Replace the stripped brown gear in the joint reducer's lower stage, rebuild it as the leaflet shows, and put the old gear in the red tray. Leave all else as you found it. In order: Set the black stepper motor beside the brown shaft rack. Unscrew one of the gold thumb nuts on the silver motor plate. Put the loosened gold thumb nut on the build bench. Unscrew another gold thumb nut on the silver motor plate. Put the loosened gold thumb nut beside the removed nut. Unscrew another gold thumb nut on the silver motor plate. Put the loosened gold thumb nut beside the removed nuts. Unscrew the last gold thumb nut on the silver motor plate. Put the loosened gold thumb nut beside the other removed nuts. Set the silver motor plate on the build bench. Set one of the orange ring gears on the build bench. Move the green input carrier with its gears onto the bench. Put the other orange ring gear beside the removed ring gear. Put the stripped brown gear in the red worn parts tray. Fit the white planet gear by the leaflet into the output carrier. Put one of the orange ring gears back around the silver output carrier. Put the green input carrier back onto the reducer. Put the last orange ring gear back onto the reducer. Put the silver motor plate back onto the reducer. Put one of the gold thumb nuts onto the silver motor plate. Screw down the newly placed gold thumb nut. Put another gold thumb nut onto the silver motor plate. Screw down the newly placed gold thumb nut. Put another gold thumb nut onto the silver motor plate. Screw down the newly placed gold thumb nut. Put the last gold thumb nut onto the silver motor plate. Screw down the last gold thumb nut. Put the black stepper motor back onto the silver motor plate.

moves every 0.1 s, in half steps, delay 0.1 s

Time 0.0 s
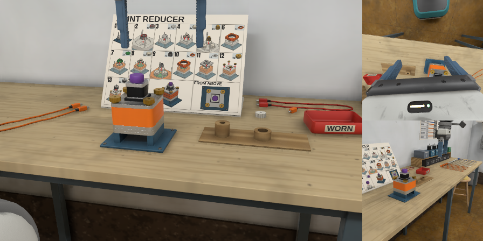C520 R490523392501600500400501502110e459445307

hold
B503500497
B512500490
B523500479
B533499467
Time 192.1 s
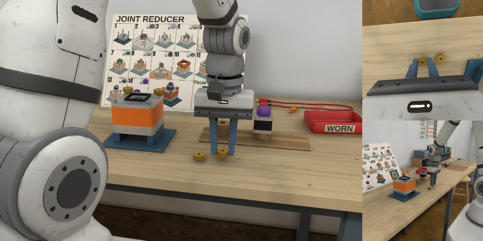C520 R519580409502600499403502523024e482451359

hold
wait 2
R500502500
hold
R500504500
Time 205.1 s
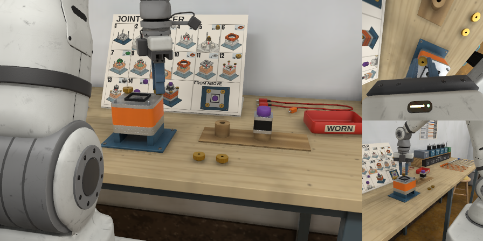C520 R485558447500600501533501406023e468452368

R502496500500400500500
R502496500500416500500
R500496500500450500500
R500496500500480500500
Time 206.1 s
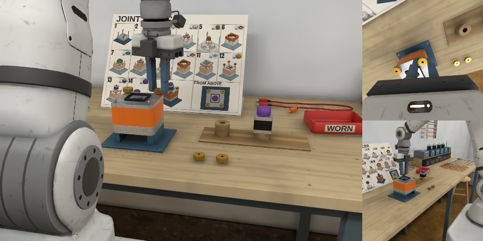C520 R485557447499600501586501449023e468452368

hold
R500500498500518500500
R500500498500548500500
R500500498500578500500
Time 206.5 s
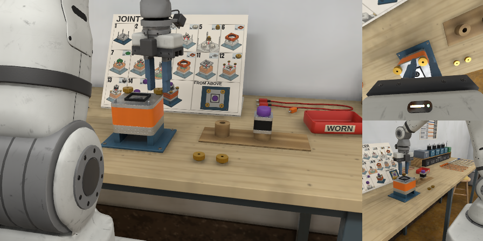C520 R485557447499600501584501446032e468452368

R500500500500598500500
R500500500500608500500
R502500500500610500500
R502500500500610500500
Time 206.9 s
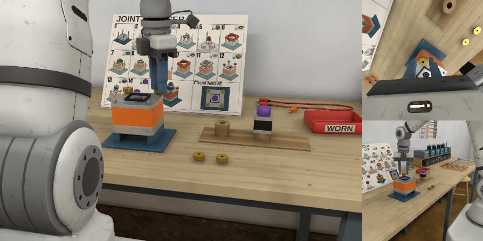C520 R485557447500600501535501406032e468452368

R500500500500610500500
R498500498500610500500
R498500498500610500500
R500500500500610500500
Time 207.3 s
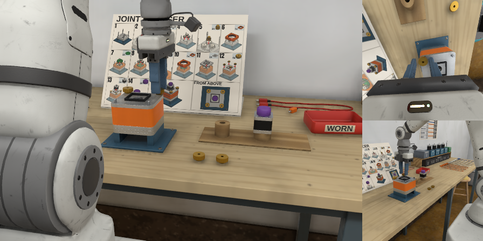C520 R485557447501600501459501409032e468452368

R500500500500610500500
R500500500500610500500
R500498500500610500500
R500498500500610500500
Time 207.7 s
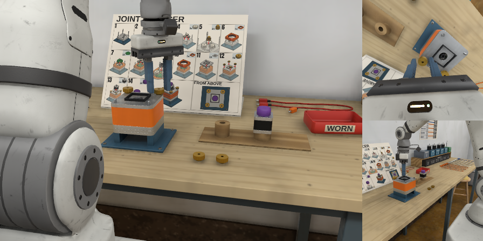C520 R485557447502600500407502464032e468452368

R500500500500610502500
R500500498500610502500
R500500500500610500500
R500498500500610500500
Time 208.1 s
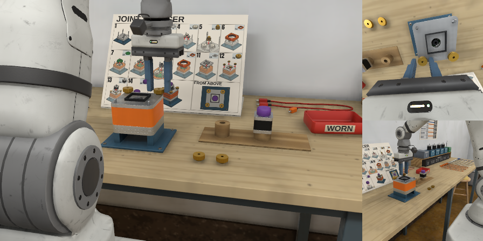C520 R485557448501600499408501539032e468452368

R500498500500610500500
R502498500500610500500
R500500500500610500500
R500500500500610500500
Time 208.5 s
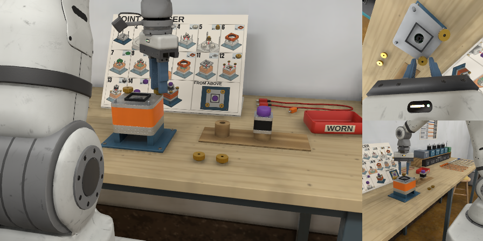C520 R485557448500600499462501593032e468452368

R500500500500610500500
R500500500500610500500
R500500500500610500500
R500500500500610500500
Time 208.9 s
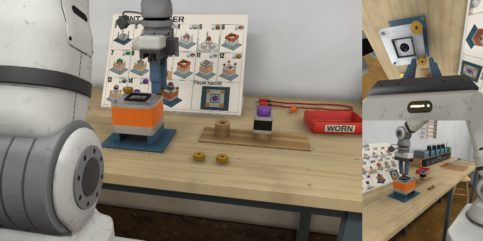C520 R485557448499600499547501588032e468452368

R500500500500610500500
R500500500500604500500
R500500500500594500500
R500500500500568500500
